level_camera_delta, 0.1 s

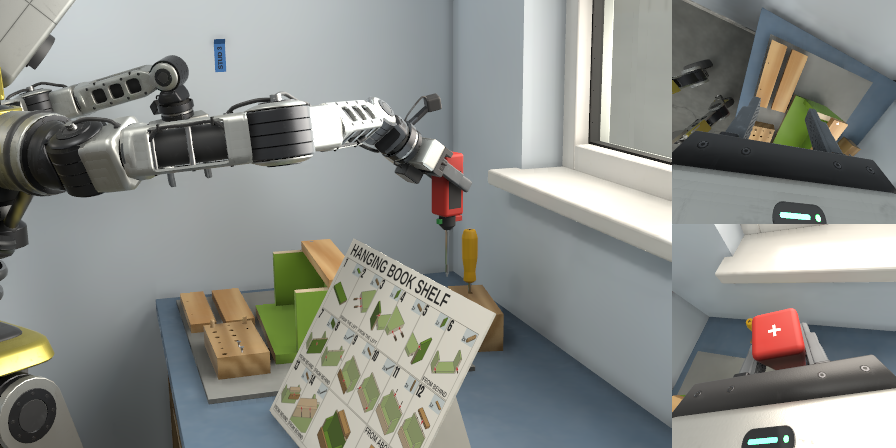R 196 295 1620, 69 58 44, 54 0 -84, 42. L -301 314 1878, 11 98 14, 92 -15 37, 64. Base. Camera 613, -1 22 98, 100 3 0

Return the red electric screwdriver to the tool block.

R531514536500511500490 L499500500500500500500 B500500500
